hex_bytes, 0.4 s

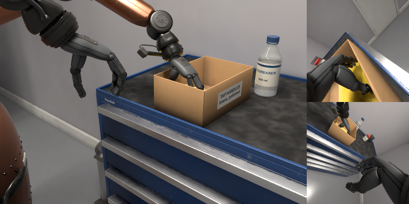R -106 211 508, 0 100 0, 95 0 32, 45, tips 13 10 104, 17 68 105, 4 68 105, -10 69 102. L 77 350 778, -5 100 -7, -76 1 65, 81, tips 15 5 104, 18 -89 104, 3 -88 105, -10 -89 103. Camera 1293, -1 43 90, 100 2 0

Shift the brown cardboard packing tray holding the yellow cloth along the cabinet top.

8008008008008008007088008008008008008008008008008008008005F26BE5D77F674789F0007E38457F480080080080B7E1804800800800
